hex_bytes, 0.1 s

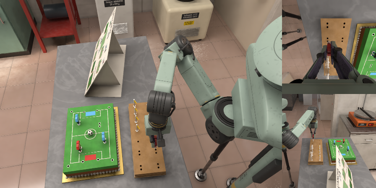R 53 767 373, 0 100 0, -99 0 -10, 9. Base. Camera 907, 0 79 62, 100 0 0

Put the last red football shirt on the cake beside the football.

76D8FE7E6800800800F10800800800
